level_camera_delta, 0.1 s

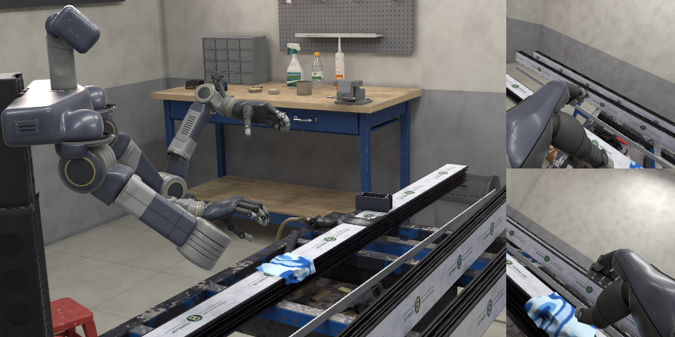R -16 592 1807, 74 67 -4, 66 -74 -12, 50, tips 15 14 125, 21 79 125, 4 79 125, -12 80 122, -27 82 109. L 23 393 2102, 31 50 -81, -95 18 -25, 96, tips 15 12 123, 21 -106 124, 4 -106 125, -13 -107 122, -28 -104 102. Camera 1520, -1 24 97, 100 4 0

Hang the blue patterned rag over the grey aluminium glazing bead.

R498512516493498497500t500500499i500500500m500500500r500500500 L500500500500500500500
